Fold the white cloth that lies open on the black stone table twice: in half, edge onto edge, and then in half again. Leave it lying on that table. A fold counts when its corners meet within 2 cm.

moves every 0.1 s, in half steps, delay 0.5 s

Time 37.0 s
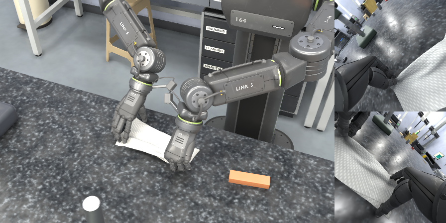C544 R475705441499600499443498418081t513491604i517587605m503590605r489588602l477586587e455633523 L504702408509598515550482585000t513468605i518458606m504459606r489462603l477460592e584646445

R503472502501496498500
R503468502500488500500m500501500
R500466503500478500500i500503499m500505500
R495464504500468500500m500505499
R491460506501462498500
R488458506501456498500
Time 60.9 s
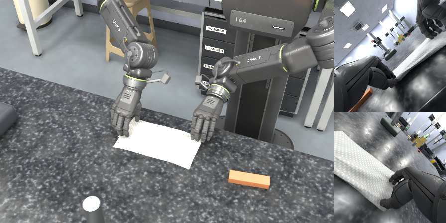C544 R474705444501600503454503411054t512510604i517577604m503576604r489569602l477570592e453638530 L517702431476587456542550576000t513468605i518457606m504459606r489462603l477460592e593633441

R504504508t503529491i500481499m500488500r500499500l500499500
Rt501515496i500487499m500491500r500495500l500495500
Rt500500501i500494499m500494500r500492500l500492500
Rt499492505i500498500m500496501r500491500l500491500
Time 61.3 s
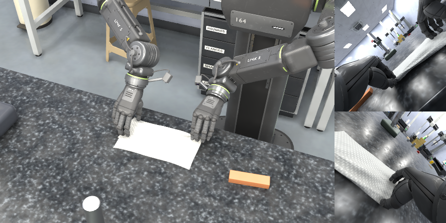C544 R474705445500600502454502411047t513517604i517574605m503578604r489569602l477571591e453638531 L517702431476587456542550576000t513468605i518457606m504459606r489462603l477460592e593633441

Rt499491505r500493500l500493500
Rt499492504i500502501m500500501
Rm500500501r500497500l500497500
hold
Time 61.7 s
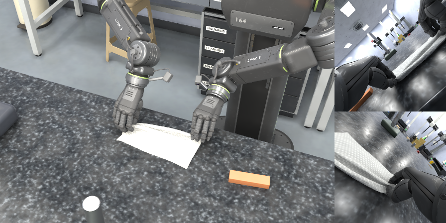C544 R474705446500600502454502411008t515541598i517557604m503564604r489565603l477567592e452638531 L517702431476587456542550576000t513468605i518457606m504459606r489462603l477460592e593633441

Rt499497501r500498500
Rt499497501
R503504502504500498500t500496501
R502504501505500496500
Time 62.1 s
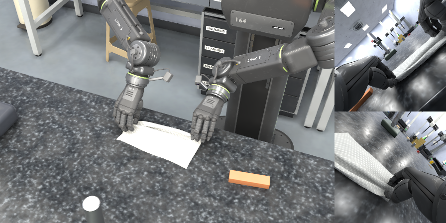C544 R474705446500600502454502411015t514532603i517557604m503562604r489558602l477560592e452638531 L517702431476587456542550576000t513468605i518457606m504459606r489462603l477460592e593633441

Rt500497501
Ri500502501
R502506504
Rl500499500
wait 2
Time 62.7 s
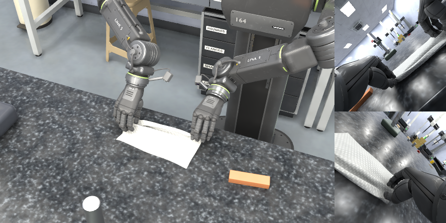C544 R475705446501600503454503411019t513529604i517558605m503562604r489556602l477558592e453638531 L517702431476587456542550576000t513468605i518457606m504459606r489462603l477460592e593633441

Rt499490500
Rt497477500
Rt495470500
Rt495474500
Rt496481498
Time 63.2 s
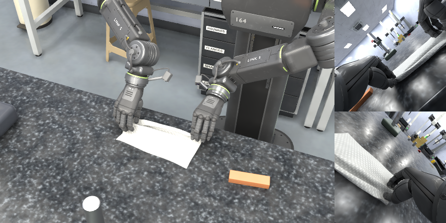C544 R475705446502600503455504411020t513528604i517558605m503562605r489556602l476558592e453638531 L517702431476587456542550576000t513468605i518457606m504459606r489462603l477460592e593633441

Rt498489497
hold
hold
hold
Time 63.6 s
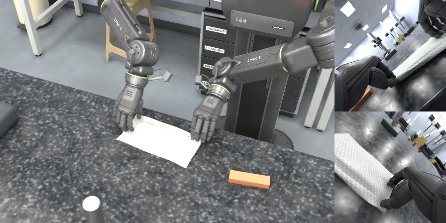C544 R475705446502600503455504411047t509500605i517558605m503562605r489556602l476558592e453638531 L517702431476587456542550576000t513468605i518457606m504459606r489462603l477460592e593633441

hold
R502500501t506512502m500498500r500504500l500504500 Lt502477490i499513495m500506497r500498500l499498500
R502494501t506517502 L502498501t501491496i500501499m499496499r499490501l496490501
R502484501t505517502m500498501 L503496502t500507499i500488500m499486500r499482500l498481501
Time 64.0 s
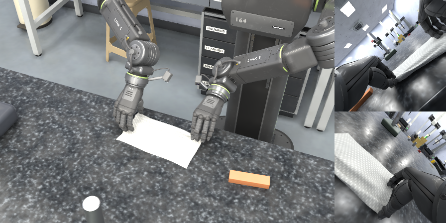C544 R475705446502600503455504411058t507490602i517558605m503562605r489556602l476558592e453638531 L517702431476587456542550576000t513468605i518457606m504459606r489462603l477460592e593633441

R502476501t502514501 L503494502t500513500i500484501m499483500r499481500l500481500
R501478498500492500500t501513500 L506490505t500516500i500482499m500485500r501487500l502488499e494482505
R499484494499484502500t500502500i500497500m500499500r500498500l501499500 L509484509t500510500i500491499m500492499r501493499e496474505
R498490489499478502500t501518497i500487497m500493498r500493500l501493500 L509476511508504496500t500503500i500498499m500498500l501498499e504460505
R497492488499476502500t500503500i501500500m500500499r500499500l501500500 L511468513515508489500e524456498
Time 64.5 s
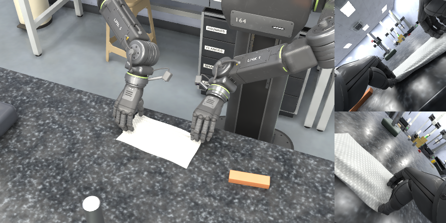C544 R474704446502600504454504411043t512504604i517559606m503560605r489560602l476561592e453638531 L517702431476587456542550576000t513467604i518454606m504454605r489453603l474451593e593633441

R498494486499476502500t500506499i500497499m500498499r500500499l500499500 L513462502518518486500
R498494486498476503500t499498501i500508501m500504501r500504500l500504500 L517460490517528483500e566462484
R497494488498476503500r500503500 L517464473516536482500e581472480
R497494488498474503500 L514468461514540481500
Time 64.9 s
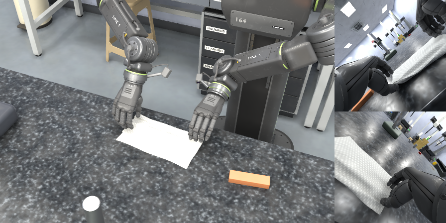C544 R474701445501600504460504408030t513515604i517556605m503558605r489558603l477560592e452637532 L518700432476587457543549576029t513481604i518439605m503440605r489440602l476439592e593629441

R495494486498474503500 L508474449514544481500
R495494486498474503500 L501482444514546481500
R495494486498474503500 L495488442516546482500
R495494486499476502500 L491494441516546482500e505478506
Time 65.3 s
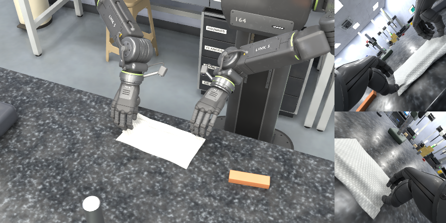C544 R473701443500600503473503404027t512519604i517558605m503559605r489559602l477561592e452636532 L520695432480593468556538574027t513481604i518440605m503441605r489440602l477439592e602622439

R497494488499476502500 L487500443516546482500e486482509
R497494488499474502500 L482504443514546481500e471500506
R497494488498474503500 L474508447513544482500e473540493
R497494488498474503500 L471514452512544484500e482586480
